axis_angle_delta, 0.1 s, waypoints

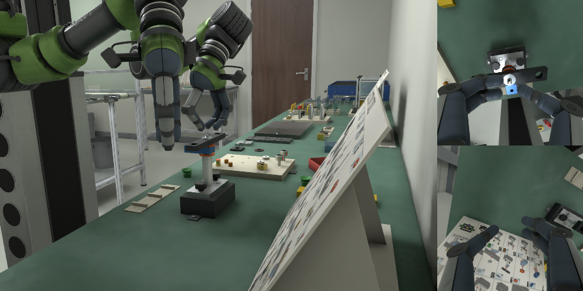R 438 -249 212, 0 0 -100, -50 87 0, 38, tips 0 -28 145, 12 27 147, -12 27 147. L 393 -17 175, -5 -4 -100, -26 -96 6, 20, tips 0 19 129, 12 -18 131, -12 -18 131. Base. Camera 711 -693 313, -39 89 -23, 92 39 -3

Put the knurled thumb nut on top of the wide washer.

right position: 0.0 0.0 0.0; rotation: 0.34 0.04 0.94 0.5; gripper: 3.9; thumb: 0.0 0.0 0.1; index: 0.0 0.0 0.0; middle: 0.0 0.1 0.0
left position: 0.1 0.0 0.9; rotation: -0.16 0.99 0.05 0.2; gripper: 2.0; thumb: 0.0 -0.1 0.0; index: 0.0 0.0 0.0; middle: 0.0 -0.1 0.0
base: 0.0 -0.1 0.0
